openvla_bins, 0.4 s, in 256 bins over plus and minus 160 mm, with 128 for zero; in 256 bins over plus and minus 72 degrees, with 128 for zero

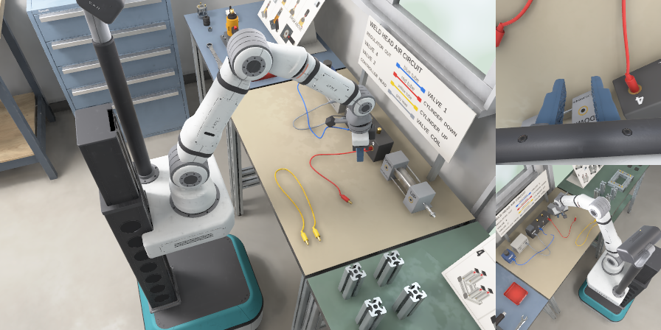R 363 -36 1293, 21 66 72, 13 -75 65, 28. Base. Camera 1059, -1 -66 -76

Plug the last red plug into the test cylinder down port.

97 184 90 129 163 170 66 128 128 128
